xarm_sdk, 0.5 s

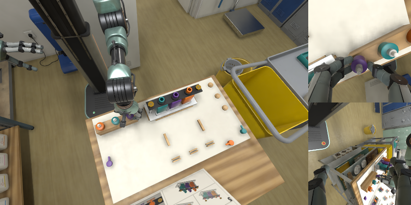R 188 -77 196, -3 76 -65, 1 65 76, 126, tips 0 -75 146, 12 74 147, -12 74 147. L 464 277 97, 0 0 -100, -31 -95 0, 29, tips 0 24 146, 12 -22 147, -12 -22 147. Base. Camera 660 321 692, -37 11 -92, 18 98 5
right.set_servo_cartesian([188.3, -76.5, 195.6, 130.7, -1.7, -178.9])
right.set_gripper_position(850)
right.move_thumb(0.0, -74.9, 145.6)
right.move_index(11.5, 73.7, 146.7)
right.move_middle(-11.5, 73.7, 146.7)
left.set_servo_cartesian([464.4, 277.1, 97.3, 180.0, -0.2, -18.3])
left.set_gripper_position(192)
left.move_thumb(0.0, 23.8, 145.6)
left.move_index(11.5, -21.7, 146.5)
left.move_middle(-11.5, -22.0, 146.7)
base.move(0.0, 0.0, 0.0)

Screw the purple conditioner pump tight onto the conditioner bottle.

right.set_servo_cartesian([188.3, -76.7, 195.6, 130.8, -1.6, -178.9])
right.move_index(11.5, 73.6, 146.8)
right.move_middle(-11.5, 73.6, 146.8)
left.set_servo_cartesian([465.5, 280.0, 175.1, 179.8, -2.6, -16.8])
left.set_gripper_position(78)
left.move_thumb(0.0, 11.4, 141.9)
left.move_index(11.5, -13.2, 143.9)
left.move_middle(-11.5, -12.3, 144.1)
